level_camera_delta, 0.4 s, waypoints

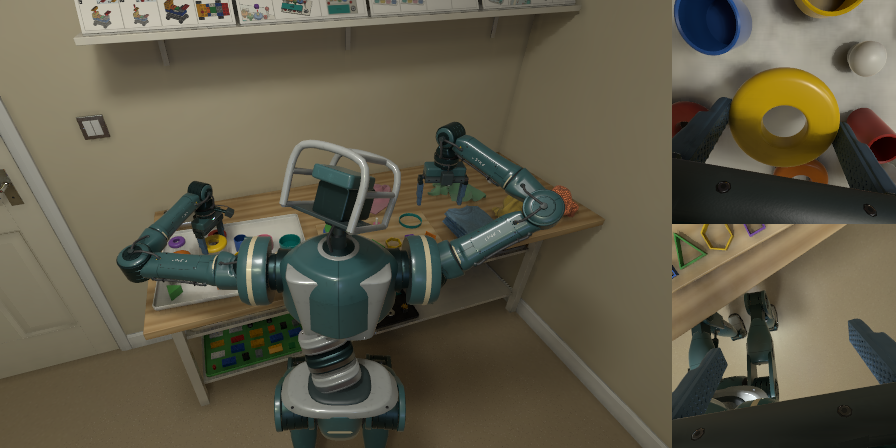R 304 620 970, 0 100 0, 100 0 -1, 110. L -441 833 1045, 0 100 0, -32 0 -95, 91. Base. Camera 909, -1 59 81, 100 1 0

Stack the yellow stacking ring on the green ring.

R500500500 L521426506500500500495 B500500500
